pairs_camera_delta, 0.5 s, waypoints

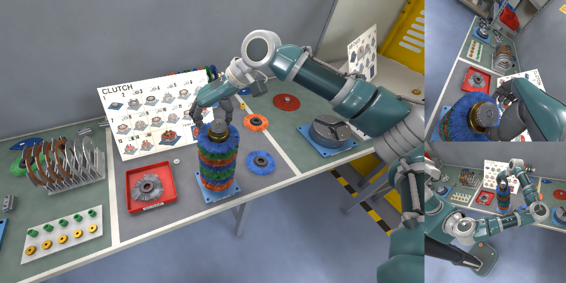R 2 -49 550, 2 65 76, -100 2 1, 57, tips 8 10 124, 21 81 125, 4 82 125, -12 81 122, -28 84 109. Base. Head -3 49. Camera 688, 0 -66 -75

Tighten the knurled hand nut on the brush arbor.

position x=+13 y=+5 z=-10 rotation rx=-0.1 ry=+0.1 rz=+0.0 grip=-3 thumb thumb_x=+7 thumb_y=+2 thumb_z=+0 middle middle_x=+0 middle_y=+0 middle_z=+0 ring ring_x=+0 ring_y=+0 ring_z=+0 little little_x=+0 little_y=+0 little_z=+0 | base forward=+0 left=+0 turn_left=+0.0
